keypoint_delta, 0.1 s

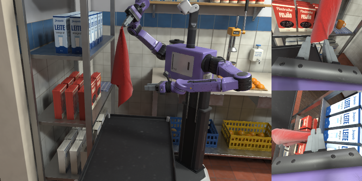R -62 157 1571, -51 60 -62, -62 -75 -22, 2. L 89 520 1463, -90 18 40, 41 0 91, 33. Camera 1651, 1 35 94, 100 -3 0

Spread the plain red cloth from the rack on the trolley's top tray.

R492495503520514502517508492 L500500500
